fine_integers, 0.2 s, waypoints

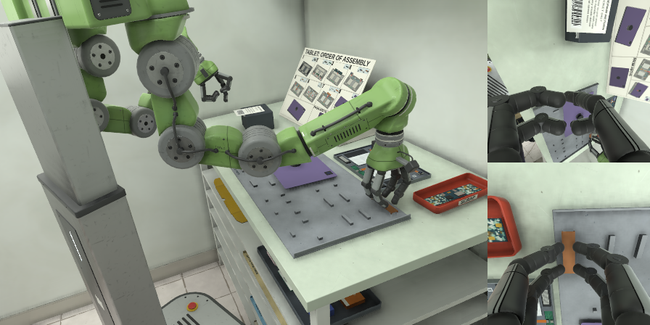R 415 -508 29, 0 0 -100, -91 42 0, 10, tips 18 -13 146, 18 13 146, -18 14 147, -18 -14 146. L 470 131 179, 35 -34 -87, 75 -45 48, 0, tips 0 0 147, 18 -11 108, -18 -11 108, -18 11 109. Base. Camera -306 -848 540, 58 68 -45, 72 -68 -12
41549,-50755,2891,16893,-26485,-31,1046,1841,-1305,14646,1842,1341,14634,-1842,1365,14688,-1842,-1367,14628,47029,13092,17886,23242,12668,1972,0,-8,-31,14710,1842,-1110,10846,-1842,-1104,10824,-1842,1099,10857,0,0,0

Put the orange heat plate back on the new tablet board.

41555,-50612,2657,16890,-26485,-31,1166,1841,-1302,14651,1842,1337,14729,-1842,1411,14690,-1842,-1394,14635,47030,13092,17884,23216,12660,1985,0,-16,-32,14710,1842,-1150,10844,-1842,-1081,10785,-1842,1112,10882,9,-2,-1
